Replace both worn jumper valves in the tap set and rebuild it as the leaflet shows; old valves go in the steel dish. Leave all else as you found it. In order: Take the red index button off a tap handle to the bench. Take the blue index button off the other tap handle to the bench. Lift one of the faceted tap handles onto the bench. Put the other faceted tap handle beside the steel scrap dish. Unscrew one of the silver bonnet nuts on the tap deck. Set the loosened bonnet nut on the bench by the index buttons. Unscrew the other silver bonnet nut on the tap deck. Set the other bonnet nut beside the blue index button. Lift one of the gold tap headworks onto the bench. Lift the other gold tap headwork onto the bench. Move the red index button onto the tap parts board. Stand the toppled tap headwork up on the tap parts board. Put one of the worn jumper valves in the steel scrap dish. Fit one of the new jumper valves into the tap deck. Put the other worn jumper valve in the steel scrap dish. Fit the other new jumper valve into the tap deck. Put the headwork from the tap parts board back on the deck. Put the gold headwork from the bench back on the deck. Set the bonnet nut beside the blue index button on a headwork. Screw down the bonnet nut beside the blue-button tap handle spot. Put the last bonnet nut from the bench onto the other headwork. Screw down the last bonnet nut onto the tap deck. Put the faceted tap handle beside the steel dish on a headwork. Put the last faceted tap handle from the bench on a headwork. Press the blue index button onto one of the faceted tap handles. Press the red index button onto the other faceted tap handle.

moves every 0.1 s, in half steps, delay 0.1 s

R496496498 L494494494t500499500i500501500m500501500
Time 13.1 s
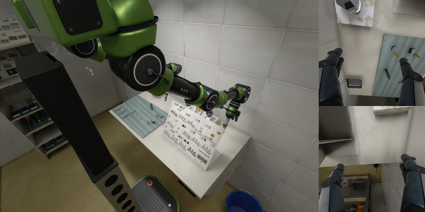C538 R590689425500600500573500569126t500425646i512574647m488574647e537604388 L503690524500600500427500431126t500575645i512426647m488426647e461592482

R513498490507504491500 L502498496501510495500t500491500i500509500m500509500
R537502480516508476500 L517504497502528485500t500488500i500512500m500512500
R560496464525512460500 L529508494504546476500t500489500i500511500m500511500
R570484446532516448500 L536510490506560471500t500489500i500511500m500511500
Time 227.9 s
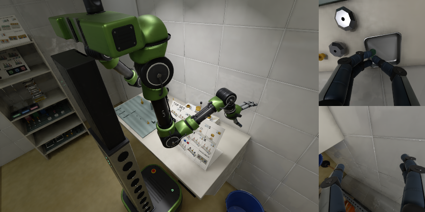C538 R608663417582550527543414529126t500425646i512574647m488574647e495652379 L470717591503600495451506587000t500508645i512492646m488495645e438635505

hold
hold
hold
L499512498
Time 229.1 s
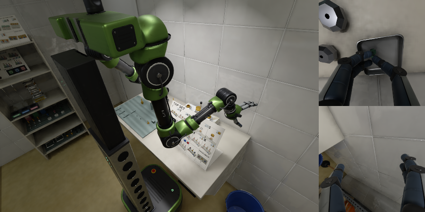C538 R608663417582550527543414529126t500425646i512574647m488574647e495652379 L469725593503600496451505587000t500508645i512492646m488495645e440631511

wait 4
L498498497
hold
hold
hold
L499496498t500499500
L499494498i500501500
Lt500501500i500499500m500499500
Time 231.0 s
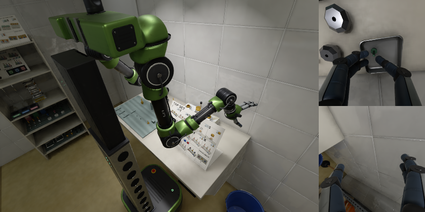C538 R608663417582550527543414529126t500425646i512574647m488574647e495652379 L469722591503600496450505586015t500517645i512484646m488485646e438635506

L496468369
L496478360
L498486357
L498492357498502501500
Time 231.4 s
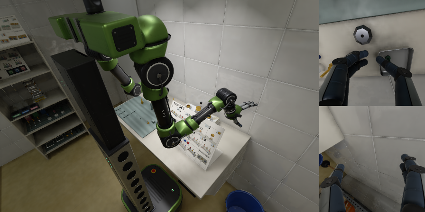C538 R608663417582550527543414529126t500425646i512574647m488574647e495652379 L469716573503600496450505586017t500518645i512484646m488484646e431646487

L498498357498504501500
L495500356497506499500
L495502356497508499500
L495504356499510498500
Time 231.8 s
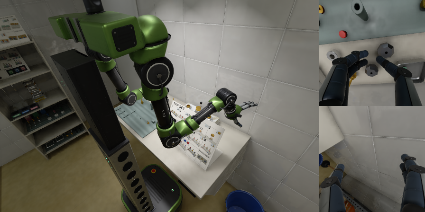C538 R608663417582550527543414529126t500425646i512574647m488574647e495652380 L469715551502600496451504587017t500518645i512483646m488484646e422651470

L496506358500510500500
L496508358500512500500
L497510362498514501500
L497510374497516499500
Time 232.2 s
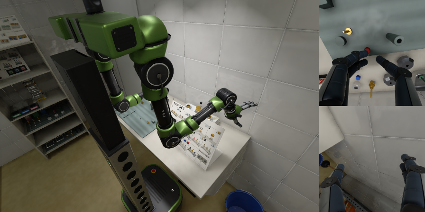C538 R608663417582550527543414529126t500425646i512574647m488574647e495652380 L469716529502600496456504590017t500518645i512483646m488484646e412653457

L496508393497516499500
L496506428
L497504460
hold
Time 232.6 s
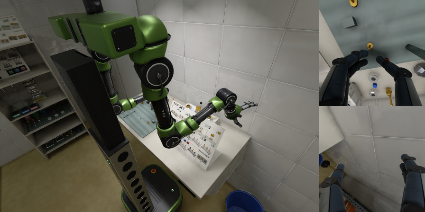C538 R608663417582550527543414529126t500425646i512574647m488574647e495652380 L469718511502600496463505593017t500518645i512483646m488484646e402652451

L499500494
hold
hold
L495514499500502500500
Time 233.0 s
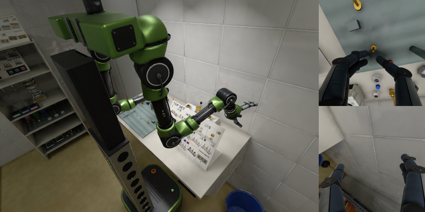C538 R608663417582550527543414529126t500425646i512574647m488574647e495652380 L469718509502600495464505593017t500518645i512483646m488484646e401652450

L493528500
L494536501
L496534500500502500500
L498524501
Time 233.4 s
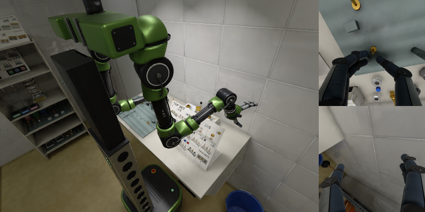C538 R608663417582550527543414529126t500425646i512574647m488574647e495652380 L468721509502600495465505593017t500518645i512483646m488484646e401652450

hold
hold
L497500499
hold
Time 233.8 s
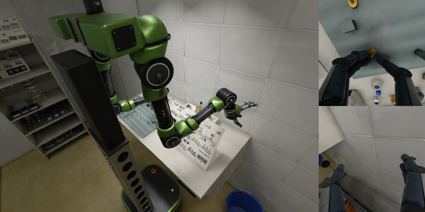C538 R608663417582550527543414529126t500425646i512574647m488574647e495652380 L468724509502600495465505594017t500518645i512483646m488484646e401652451

hold
hold
hold
L498500501
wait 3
Lt500496500i500503500m500503500
Lt500495500i500504500m500504500
Lm500504500
Lt500495500i500504500m500504500
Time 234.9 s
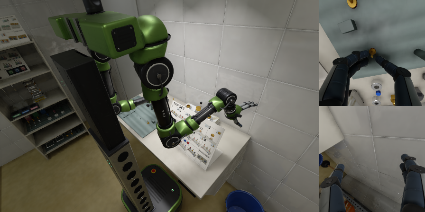C538 R608663417582550527543414529126t500425646i512574647m488574647e495652380 L468724510502600495465505594013t500515645i512485646m488485646e401652451

Lt500495500i500504500m500504500
Lt500495500i500504500m500504500
Lt500495500i500504500m500504500
Lt500495500i500504500m500505500
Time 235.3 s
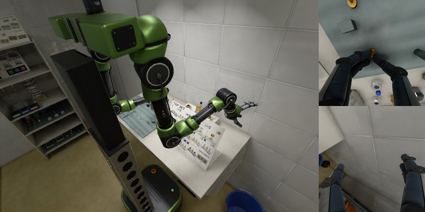C538 R608663417582550527543414529126t500425646i512574647m488574647e495652380 L468724510502600495465505594003t500510645i512490646m488490646e401652451

Lt500499500i500501500
Lt500498499m500501500
Lt500497498i500503499m500501499
Lt500496498
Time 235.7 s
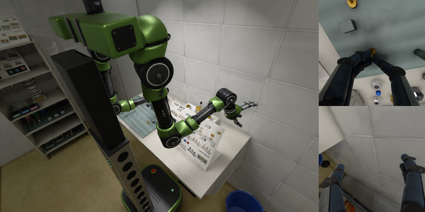C538 R608663417582550527543414529126t500425646i512574647m488574647e495652380 L468724510502600495465505594000t500508646i512490647m488494646e401652451

Li500505498m500501499
hold
L500496500
L502482499
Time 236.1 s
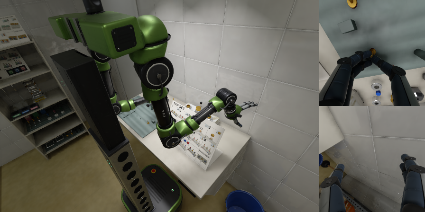C538 R608663417582550527543414529126t500425646i512574647m488574647e495652380 L468724510502600495465505594000t500507645i512491647m488495645e401652451

L509462499500502500500
L533440501500508500500
L561424501500514500500
L590420502500518500500
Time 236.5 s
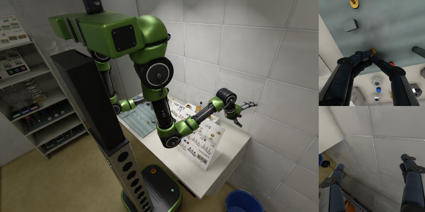C538 R608663417582550527543414529126t500425646i512574647m488574647e495652380 L469720510501600495466505594000t500507645i512491646m488495645e402652451

L607424504500522500500
L620432505499522498500
L626438504499522498500
L629444505499520498500
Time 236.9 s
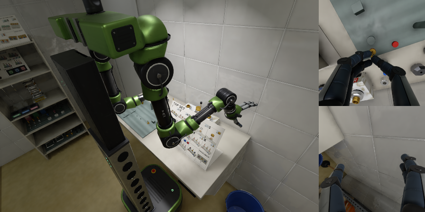C538 R608663417582550527543414529126t500425646i512574647m488574647e495652380 L484708511501600495476505597000t500507645i512491646m488495645e411653457

L630450504499518498500
L633456504500516500500
L636462505500516500500
L638468504500514500500
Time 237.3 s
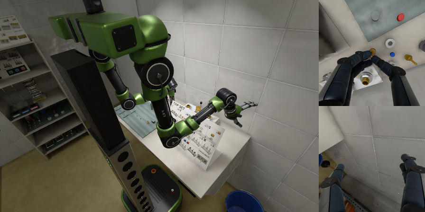C538 R608663417582550527543414529126t500425646i512574647m488574647e495652380 L505701511501600495486505599000t500507645i512491646m488495645e427651464

L638476504499514498500
L633490504501512497500
L623506503501510497500
L591522504501508497500
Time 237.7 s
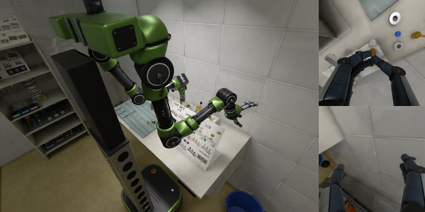C538 R608663417582550527543414529126t500425646i512574647m488574647e495652380 L526697512500600494494506600000t500507645i512491646m488495645e446645469

L558532503
L526526501
L510516501
hold
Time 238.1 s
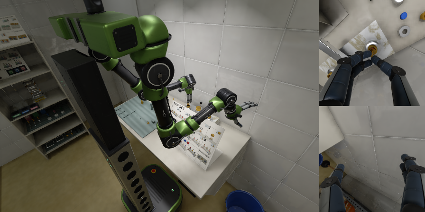C538 R608663417582550527543414529126t500425646i512574647m488574647e495652380 L539701513500600495497505600000t500507645i512491646m488495645e456640472

hold
hold
hold
L496500498
L493502497
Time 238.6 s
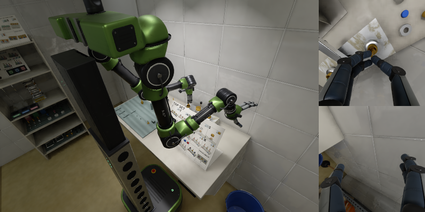C538 R608663417582550527543414529126t500425646i512574647m488574647e495652380 L539702513501600495497505600000t500507645i512491646m488495645e457640472

L493506497
L495506499
L497508499
L497508499
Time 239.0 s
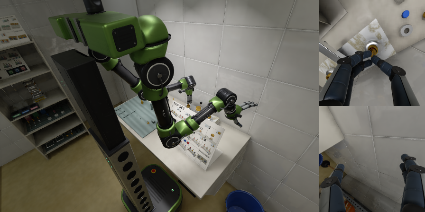C538 R608663417582550527543414529126t500425646i512574647m488574647e495652380 L539703513501600495497505600000t500507645i512491646m488495645e456640471

hold
hold
hold
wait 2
L497510499
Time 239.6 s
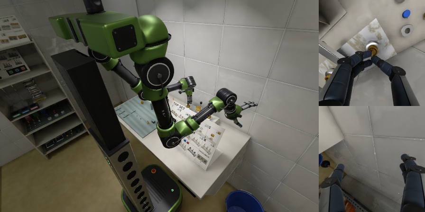C538 R608663417582550527543414529126t500425646i512574647m488574647e495652380 L539704513501600495497505600000t500507645i512491646m488495645e456640471

L497518499
L498524501
L498522501500500500500
hold
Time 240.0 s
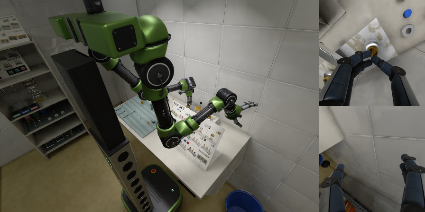C538 R608663417582550527543414529126t500425646i512574647m488574647e495652380 L539706513501600495498505600000t500507645i512491646m488495645e457640472

L497508499
L497502499
hold
hold
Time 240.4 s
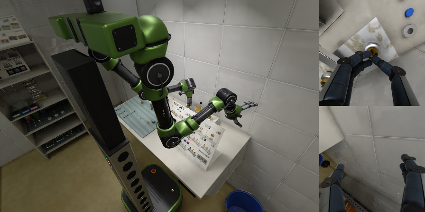C538 R608663417582550527543414529126t500425646i512574647m488574647e495652380 L539708513501600495497505600000t500507645i512491646m488495645e457640472

Lt500498500
L497496499t500499500i500501500
Lt500501500i500499500m500499500
Lt500502500i500498500m500497500
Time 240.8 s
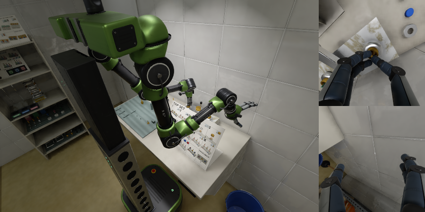C538 R608663417582550527543414529126t500425646i512574647m488574647e495652380 L539708513501600495497505600000t500507645i512491647m488495645e457640472

Lt500504499i500497499m500496500
L498494501t500505499i500496499m500495500
L499476498t500509500i500493500m500492501
L503454493500504500500i500495501m500492501
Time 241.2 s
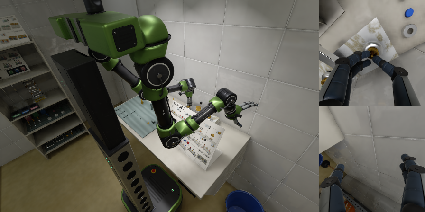C538 R608663417582550527543414529126t500425646i512574647m488574647e495652380 L539708513500600495497505600005t500511645i512487646m488491645e457640472

L517426478500514500500
L534410459500524500500i500499500
L554412435500538500500
L570426418500548500500
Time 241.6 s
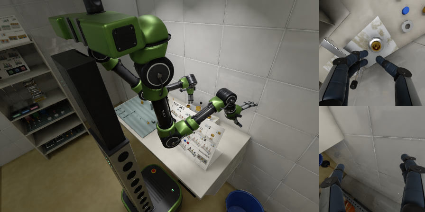C538 R608663417582550527543414529126t500425646i512574647m488574647e495652380 L542697509500600495505505600017t500517645i512483647m488484646e457640471

L581446405500556500500
L588466398500560500500
L591484395500560500500
L591502392500560500500
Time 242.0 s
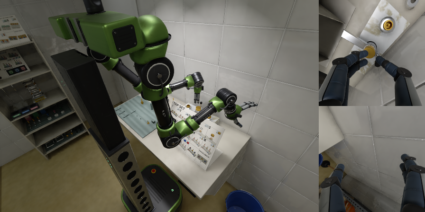C538 R608663417582550527543414529126t500425646i512574647m488574647e495652380 L555689495498600495534505594017t500518645i512483646m488483646e463637467

L588520394500558500500
L585538400499556498500
L567554418499544498500
L548564441499532498500
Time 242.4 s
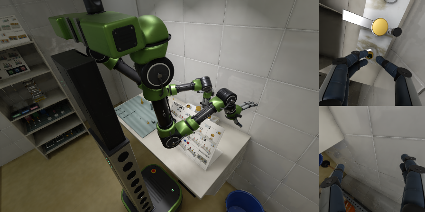C538 R608663417582550527543414529126t500425646i512574647m488574647e495652380 L569693479496600496561506579017t500518645i512483646m488483646e473630462

L527550463499520498500
L510530482
hold
hold
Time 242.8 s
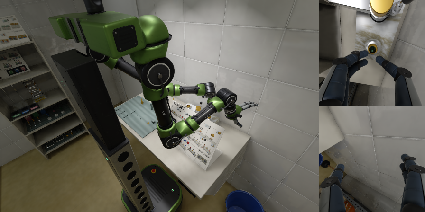C538 R608663417582550527543414529126t500425646i512574647m488574647e495652380 L574700473495600496569506572017t500518645i512483646m488483646e479624459

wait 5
L497498502
hold
hold
L496516500
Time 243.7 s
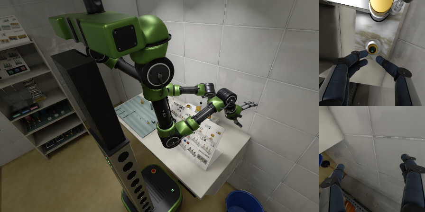C538 R608663417582550527543414529126t500425646i512574647m488574647e495652380 L574701473496600496570505572017t500518645i512483646m488483646e479624459

L497534499
L497544499
L497542499501498497500
L497528499
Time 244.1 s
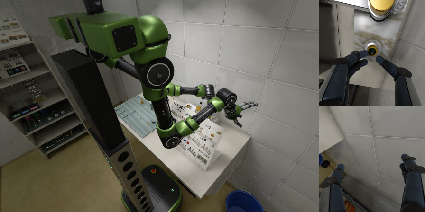C538 R608663417582550527543414529126t500425646i512574647m488574647e495652380 L574705473496600496570506572017t500518645i512483646m488483646e481622460

hold
L497504499
L496500500500500500500
hold
